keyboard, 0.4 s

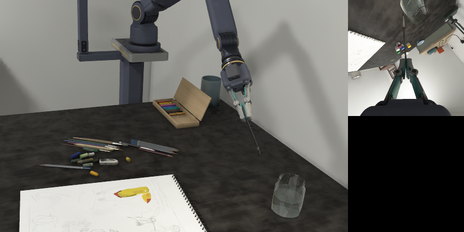R 211 400 978, 19 62 -76, 88 -45 -15, 2. Camera 643, 3 39 92, 100 -7 0

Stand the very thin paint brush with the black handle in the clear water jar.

> d57 r6 s32 k10 q9 j7
